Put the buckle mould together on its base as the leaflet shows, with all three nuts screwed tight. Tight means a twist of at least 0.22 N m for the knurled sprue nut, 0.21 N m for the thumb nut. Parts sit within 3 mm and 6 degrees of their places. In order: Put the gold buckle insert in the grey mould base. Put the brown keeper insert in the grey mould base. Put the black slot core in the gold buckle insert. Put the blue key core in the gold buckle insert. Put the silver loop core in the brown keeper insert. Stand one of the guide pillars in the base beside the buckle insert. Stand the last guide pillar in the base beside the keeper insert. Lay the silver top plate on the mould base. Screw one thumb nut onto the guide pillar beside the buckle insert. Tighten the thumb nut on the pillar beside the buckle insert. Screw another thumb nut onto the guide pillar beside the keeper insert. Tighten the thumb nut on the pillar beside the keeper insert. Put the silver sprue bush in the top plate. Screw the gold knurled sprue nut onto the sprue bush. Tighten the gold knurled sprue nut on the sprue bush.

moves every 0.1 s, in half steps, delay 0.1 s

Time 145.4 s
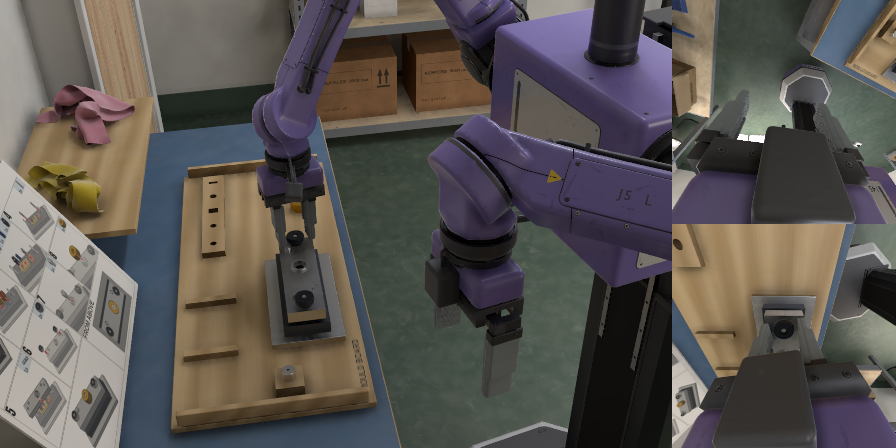C535 R475687514500600500592500540038e519567543 L526643397500600500467500594094e604598367

R498498501500378500500
R500500500500378500500
R500500500500378500500
R501500502500378500500e476534565
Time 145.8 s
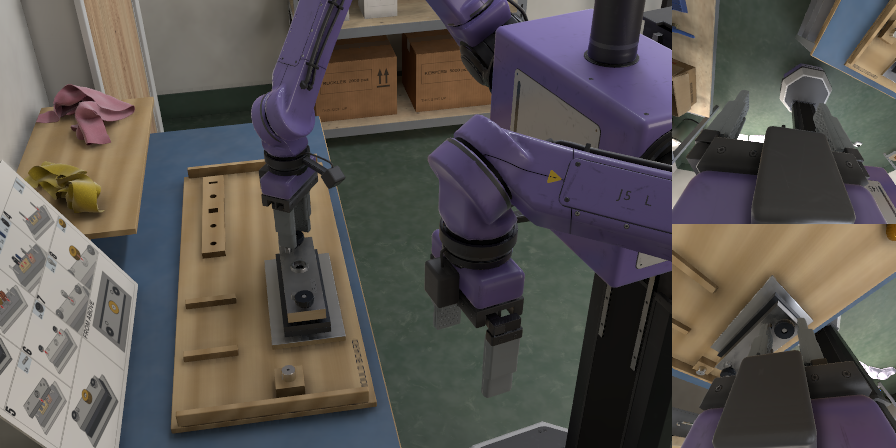C535 R475687514500600500537500593038e514570555 L526643397500600500467500594094e604598367

R500498500500378500500
R500500500500378500500
R500500500500378500500e478542557
R500500500500376500500
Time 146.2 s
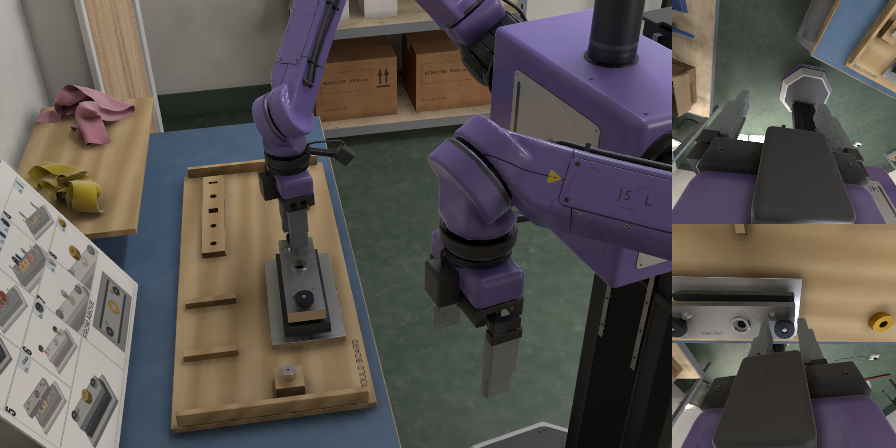C535 R475687514500600500460500592038e510577566 L526643397500600500467500594094e604598367

R500500500500376500500
R500500500500378500500e484546544
R502500499500378500500
R500500500500378500500e487546538
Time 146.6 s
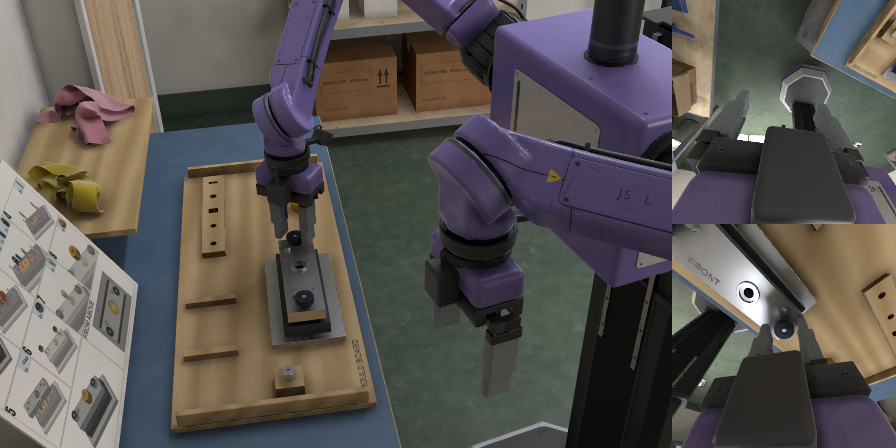C535 R475687513500600500407500536038e506585576 L526643397500600500467500594094e604598367

R500500500500378500500
R500500500500378500500
R500500500500376500500e492540526
R500502500500376500500
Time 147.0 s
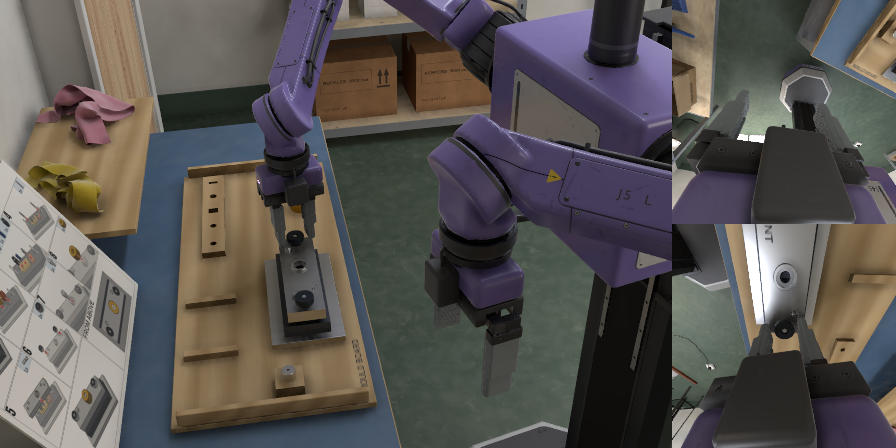C535 R476687513500600500408500460038e504592582 L526643397500600500467500594094e604598367

R500502500500378500500
R500500500500378500500e493536520
R503500501500376500500
R501502502498384501500
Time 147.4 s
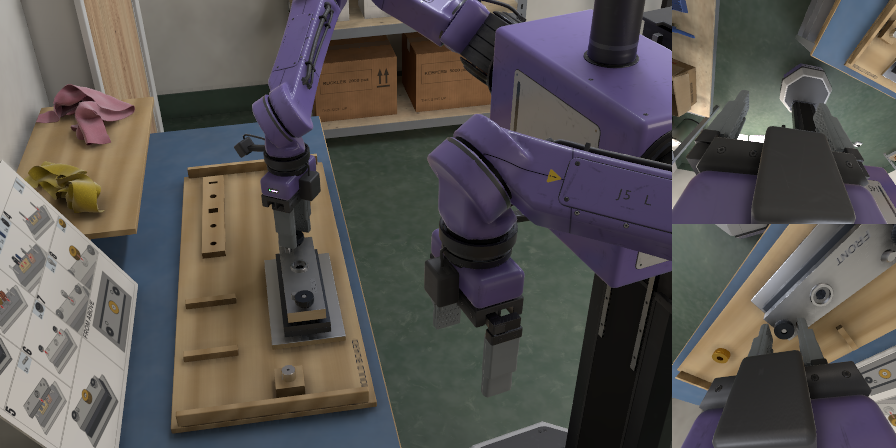C535 R476687513500600500464500407038e503599585 L526643397500600500467500594094e604598367

R500502500498420501500
hold
R500500500500490500500
hold
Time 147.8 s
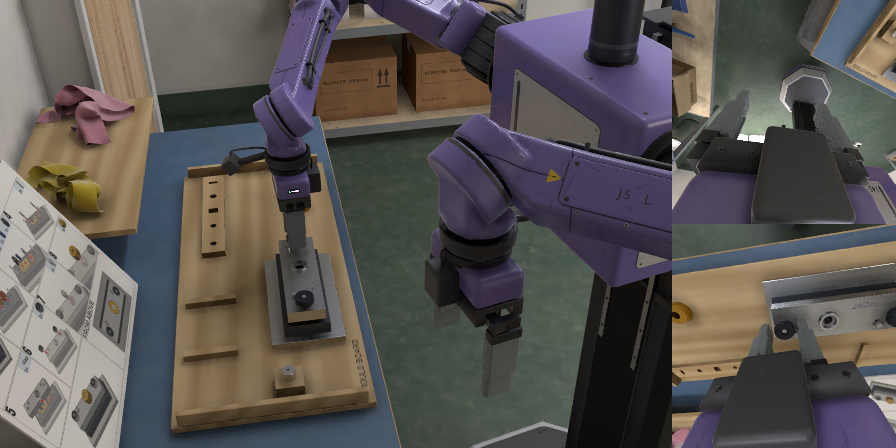C535 R476687514500600500518500402038e502603588 L526643397500600500467500594094e604598367

hold
R500500500500502500462
hold
hold
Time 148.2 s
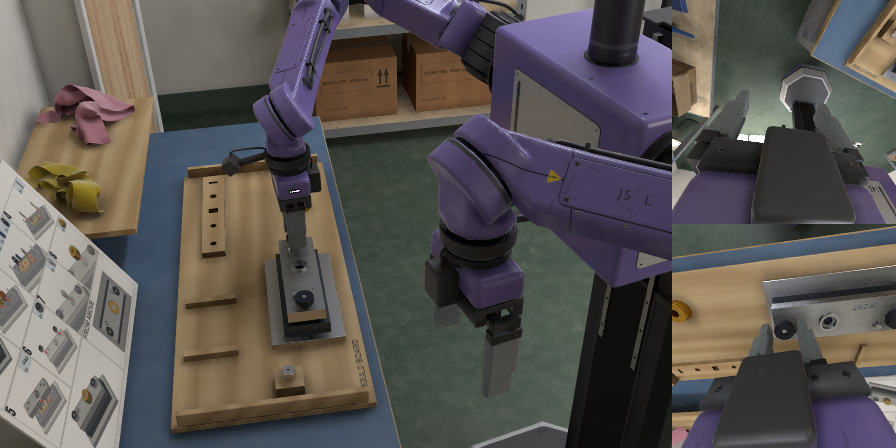C535 R476687514500600500519500402027e502603588 L526643397500600500467500594094e604598367

hold
R500500500500506500500
R500500500500542500500
R500498500500584500500e502482492
R500498500500612500500
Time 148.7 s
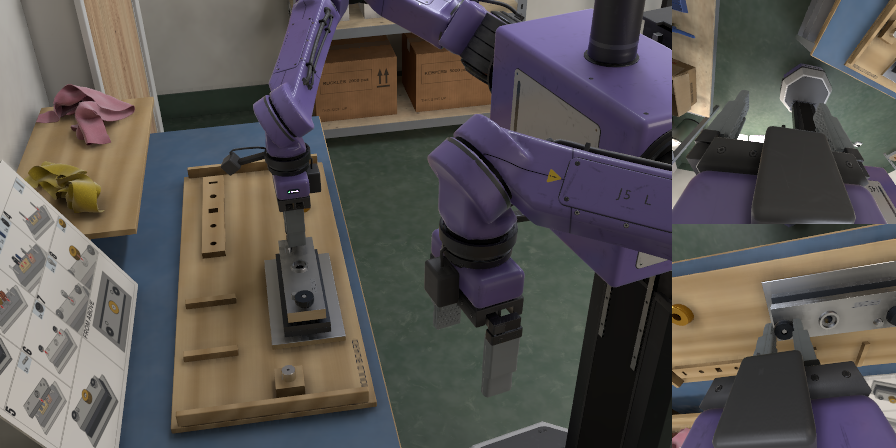C535 R476687514500600500510500401027e503602587 L526643397500600500467500594094e604598367

R500498500500622500500
R499498498500622500500e505468481
R499498498500622500500
R499498498500622500500
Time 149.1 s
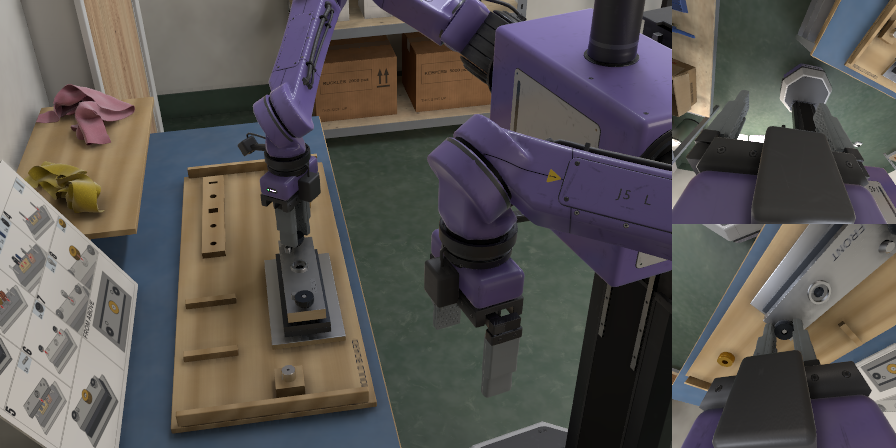C535 R476688513500600500440500420027e503597584 L526644397500600500467500594094e604598367

R498498501500624500500e507464477
R498498501500624500500
R500498500500622500500
R500500500500622500500e511458463
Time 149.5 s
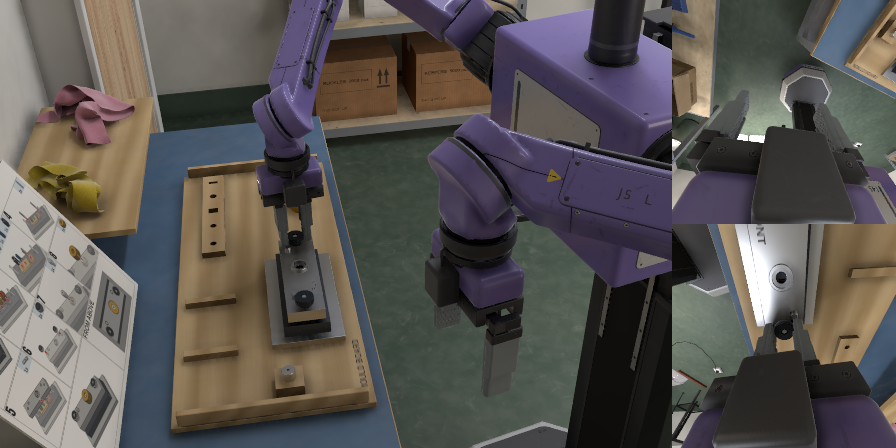C535 R475688513500600500401500485027e505591580 L526643397500600500467500594094e604598367

R500500500502622499500
R500500500502622499500e514458457
R500500500502624499500
R500498500500624500500e518458452
